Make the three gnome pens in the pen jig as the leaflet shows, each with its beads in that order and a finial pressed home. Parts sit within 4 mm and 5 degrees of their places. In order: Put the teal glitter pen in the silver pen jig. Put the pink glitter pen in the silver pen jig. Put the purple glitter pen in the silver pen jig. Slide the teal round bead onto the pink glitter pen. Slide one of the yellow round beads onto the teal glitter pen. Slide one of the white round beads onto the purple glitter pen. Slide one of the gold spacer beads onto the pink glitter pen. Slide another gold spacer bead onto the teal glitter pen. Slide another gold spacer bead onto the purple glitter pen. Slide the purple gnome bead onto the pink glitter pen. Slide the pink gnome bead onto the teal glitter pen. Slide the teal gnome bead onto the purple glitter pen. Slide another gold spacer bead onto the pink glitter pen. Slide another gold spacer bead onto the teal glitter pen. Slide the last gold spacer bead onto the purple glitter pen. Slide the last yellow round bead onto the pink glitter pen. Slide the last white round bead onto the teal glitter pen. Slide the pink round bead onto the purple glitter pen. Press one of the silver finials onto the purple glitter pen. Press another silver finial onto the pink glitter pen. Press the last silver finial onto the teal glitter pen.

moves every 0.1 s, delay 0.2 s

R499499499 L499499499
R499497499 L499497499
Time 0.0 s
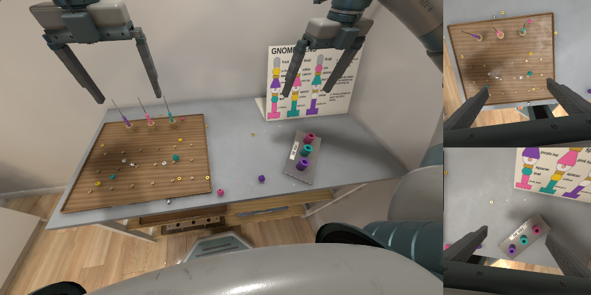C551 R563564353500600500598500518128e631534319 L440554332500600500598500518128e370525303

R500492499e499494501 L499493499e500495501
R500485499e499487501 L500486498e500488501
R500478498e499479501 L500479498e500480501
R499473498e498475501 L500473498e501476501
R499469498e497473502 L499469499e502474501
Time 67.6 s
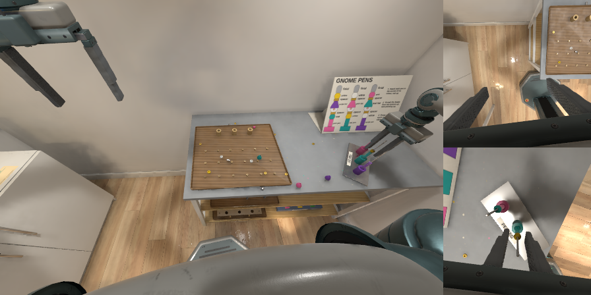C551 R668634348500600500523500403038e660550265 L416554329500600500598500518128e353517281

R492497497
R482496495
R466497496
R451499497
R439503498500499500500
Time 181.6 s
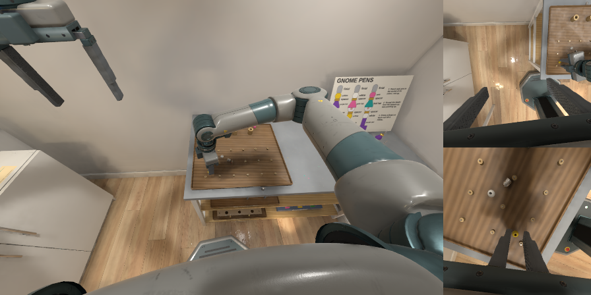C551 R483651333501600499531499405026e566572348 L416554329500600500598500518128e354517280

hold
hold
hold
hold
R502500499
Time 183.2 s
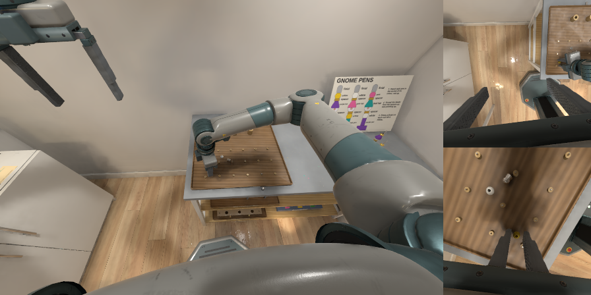C551 R483656334500600499531499405026e566575348 L416554329500600500598500518128e354517280

R501499500501500500486
hold
R501499499
hold
R501498499
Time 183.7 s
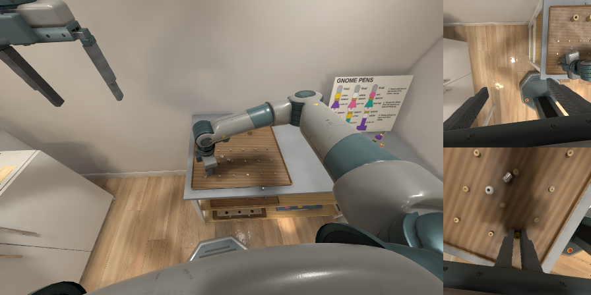C551 R483657334500600500531500405014e566575348 L416554329500600500598500518128e354517280

R501493500
R501488500
R501484500
R502484499
R501489499
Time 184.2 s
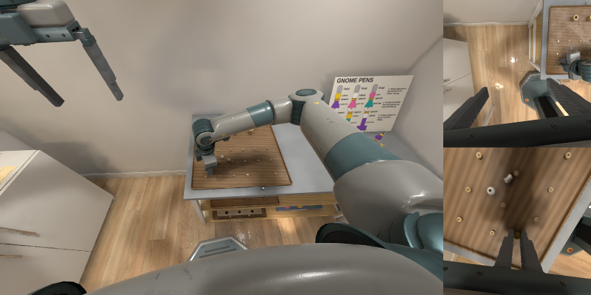C551 R483653334500600500531500405014e566573348 L416554329500600500598500518128e354517280

R501494499
hold
hold
hold
R509497500
R520494502
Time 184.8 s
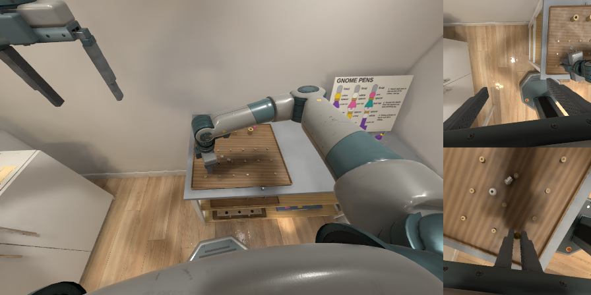C551 R483651334500600500531500405014e566571349 L416554329500600500598500518128e354517280

R538491504
R552489506
R563487508
R566486509
R567486509e566481479
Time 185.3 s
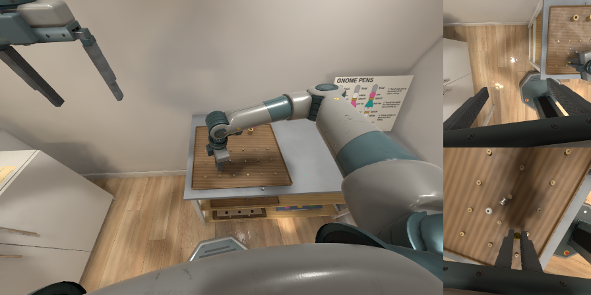C551 R500647336500600501531501405014e584568346 L416554329500600500598500518128e354517280

R566486509e563481475
R565486509
R564486509
R564486509
R565486509
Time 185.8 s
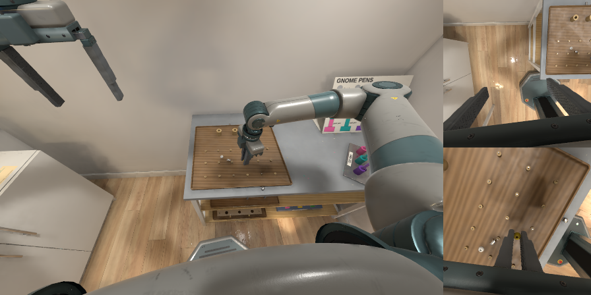C551 R530641341500600500531501405014e614560334 L416554329500600500598500518128e353517280

R565485510
R566484510
R566484510e542487455
R566485508e539486454
R565486507
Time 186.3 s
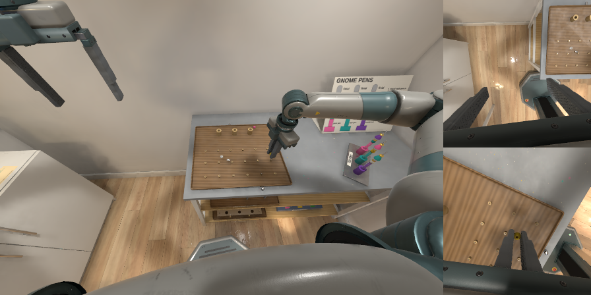C551 R559634346500600500531500405014e637555313 L416554329500600500598500518128e353517281

R564486507
R564486508
R564486507
R565485509
R565485509
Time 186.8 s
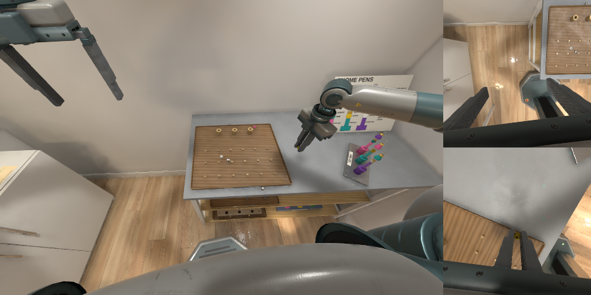C551 R589628349499600500531500405014e651551292 L416554329500600500598500518128e353517281

R565485509
R563486508
R563486508500500499500
R563486508
R564485508
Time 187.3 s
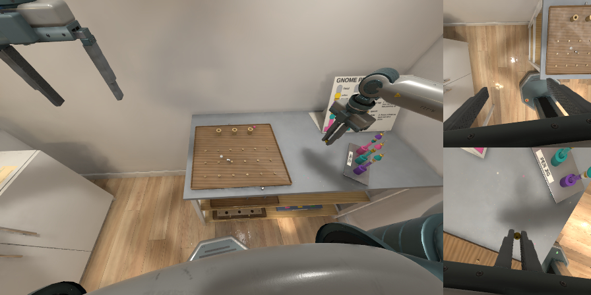C551 R621621354499600500531500405014e657550278 L416554329500600500598500518128e353517281

R565485508
R565486509
R565486510
R565486510
R565486509
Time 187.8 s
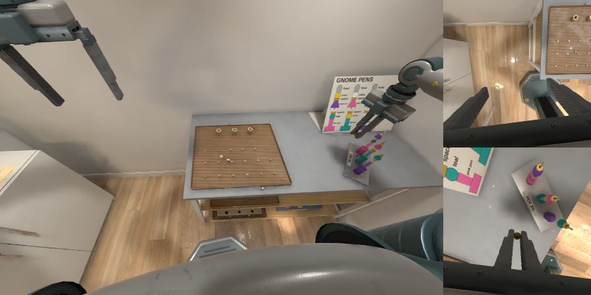C551 R648616358499600500531500405014e658550274 L416554329500600500598500518128e353517281

R563487508
R558488508e494496519
R543495506e494495517 Le500500501
R527503503
R512505501
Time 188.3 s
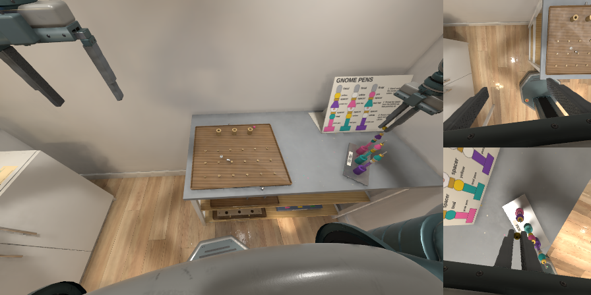C551 R675612362499600500531500405014e656549279 L416554329500600500598500518128e353517281

hold
hold
hold
hold
hold
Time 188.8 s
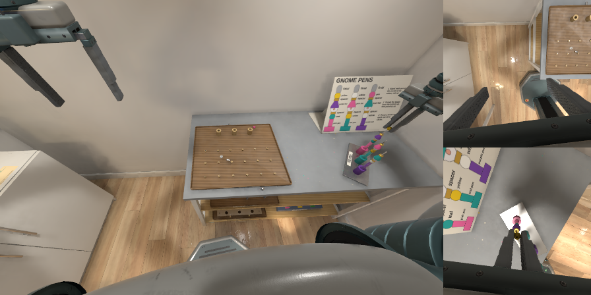C551 R678613362500600500531500405014e656549280 L416554329500600500598500518128e353517281

R498498500
R497498499
hold
hold
hold
R499499499
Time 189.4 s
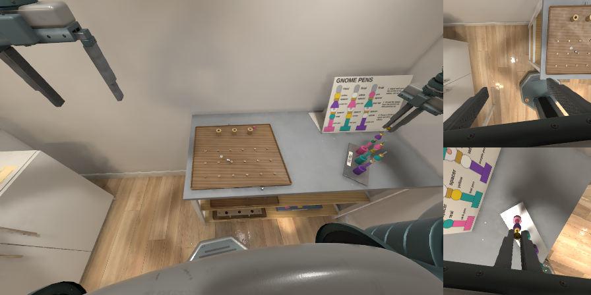C551 R678613362500600500531500405014e656549280 L416554329500600500598500518128e353517281

R500500500
R500501500
R500502500
R499504499
R499507499
R498510498
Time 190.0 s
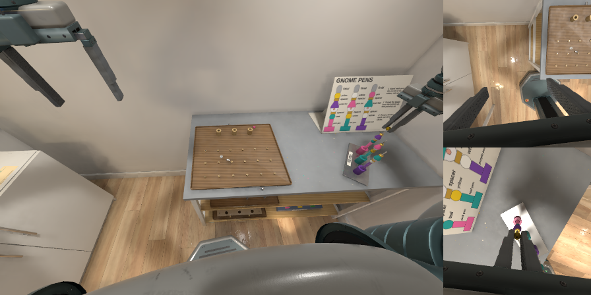C551 R678615363500600500531500405014e656549280 L416554329500600500598500518128e353517281

R499511498
R499509499
R499506499
R499504499
hold
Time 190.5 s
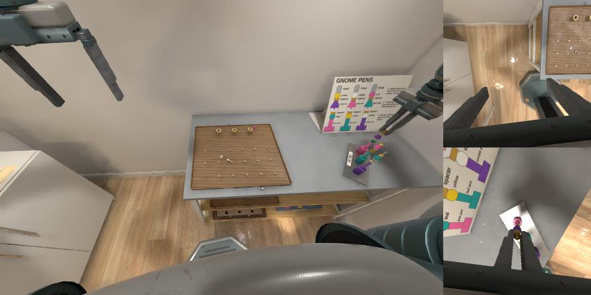C551 R678619363500600500531500405014e656550280 L416554329500600500598500518128e353517281

hold
hold
hold
R499498498500500500524
hold
hold
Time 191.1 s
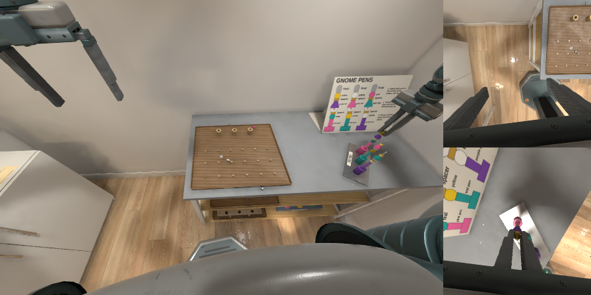C551 R678620363500600500531500405026e656550280 L416554329500600500598500518128e353517281

hold
R496498498
R489496496
R475497494
R459500493
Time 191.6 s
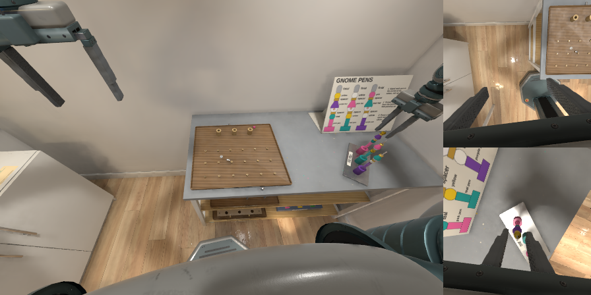C551 R676619362500600500531500405038e656550279 L416554329500600500598500518128e353517281

R445505494
R437508495
R434510496
R434509496
R434508496
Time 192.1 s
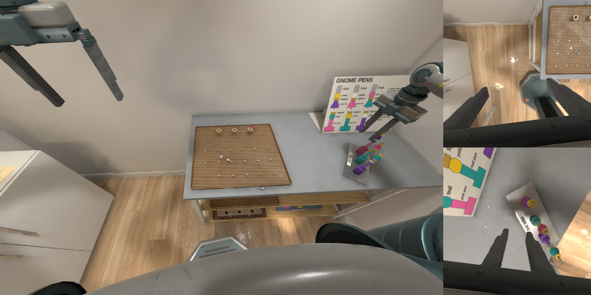C551 R651623361501600500531500405038e658550275 L416554329500600500598500518128e353517281

R434508496
R434510497500500501488
R434512497
R435513497e490500526 Le501500501
R435512496
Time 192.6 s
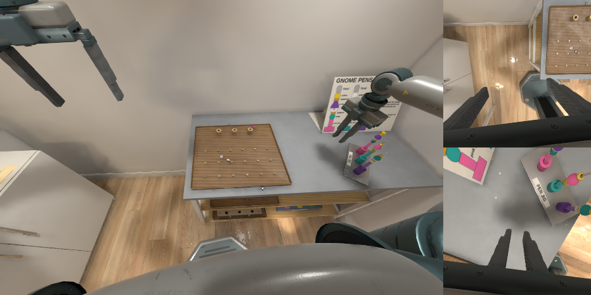C551 R624627360501600500531500405026e656551281 L416554329500600500598500518128e353517281

R435511497
R435512497
R435511497
R435510496
R435510496
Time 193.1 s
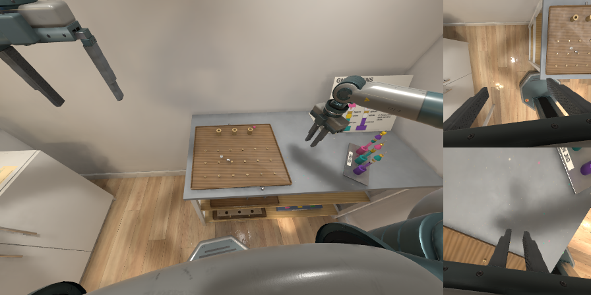C551 R595633359501600500531500405026e650552295 L416554329500600500598500518128e353517281

R435512497e471504543
R436512498
R437511499
R438510498
R437510498
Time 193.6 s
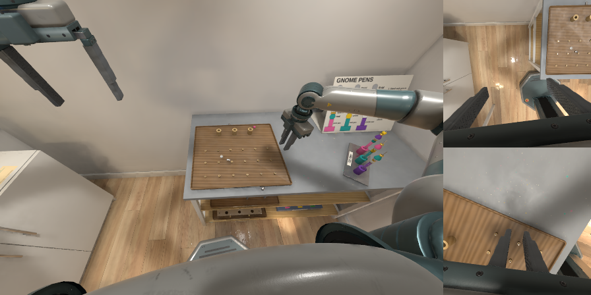C551 R566638358501600500531500405026e637555314 L416554329500600500598500518128e353517280

R436510497
R436512496
R436511495e450510536
R436510495e447509534
R435510495
